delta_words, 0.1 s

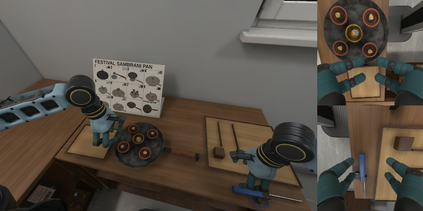R 300 477 142, 0 100 0, 17 0 99, 66, tips 19 -41 132, 19 41 131, -19 41 131, -19 -41 131. L -167 424 253, 17 98 -4, -24 0 -97, 18, tips 19 17 109, 19 -17 109, -19 -16 109, -19 17 109. Base. Head 12 45. Camera 582, 0 71 71, 100 0 0

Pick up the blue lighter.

R right 1 down 2 near 2 close 15t500511500i500488501m500488500r500512500 L right 0 close 1t500500500i500500500m500500500r500499500 B500500500
